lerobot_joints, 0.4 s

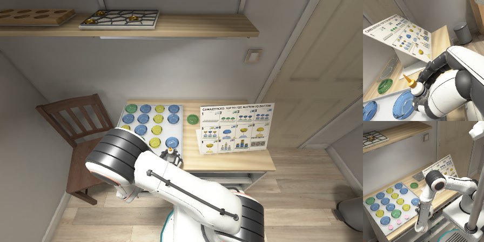R joints -71 52 118 -85 92 -139, 409 216 62, 91 -16 -37, -18 -98 -1, 28, tips 22 38 177, 34 86 179, 9 89 178, -14 60 83, -30 57 75. Torso joints 586. Base. Head 0 50. Camera 17 159 828, 64 0 -77, 0 -100 0
{"j1.pos": -71.4, "j2.pos": 52.2, "j3.pos": 118.2, "j4.pos": -84.6, "j5.pos": 92.4, "j6.pos": -139.2, "grip.pos": 20, "thumb_x.pos": 21.6, "thumb_y.pos": 38.4, "thumb_z.pos": 176.9, "index_x.pos": 33.6, "index_y.pos": 85.6, "index_z.pos": 178.9, "middle_x.pos": 9.4, "middle_y.pos": 88.9, "middle_z.pos": 177.9, "ring_x.pos": -14.1, "ring_y.pos": 59.9, "ring_z.pos": 83.0, "little_x.pos": -30.4, "little_y.pos": 57.4, "little_z.pos": 75.5, "t1.pos": 586.4, "forward.pos": 0.0, "left.pos": 0.0, "turn_left.pos": 0.0, "pan.pos": -0.1, "tilt.pos": 50.5}

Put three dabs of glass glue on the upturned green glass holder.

{"j1.pos": -71.3, "j2.pos": 53.2, "j3.pos": 117.6, "j4.pos": -84.4, "j5.pos": 91.7, "j6.pos": -138.7, "grip.pos": 9, "thumb_x.pos": 22.7, "thumb_y.pos": 46.1, "thumb_z.pos": 175.3, "index_x.pos": 32.7, "index_y.pos": 80.5, "index_z.pos": 177.6, "middle_x.pos": 9.2, "middle_y.pos": 86.1, "middle_z.pos": 177.0, "ring_x.pos": -14.2, "ring_y.pos": 60.0, "ring_z.pos": 82.8, "little_x.pos": -30.1, "little_y.pos": 57.9, "little_z.pos": 75.1, "t1.pos": 586.5, "forward.pos": 0.1, "left.pos": -0.1, "turn_left.pos": 0.0, "pan.pos": -0.1, "tilt.pos": 50.5}
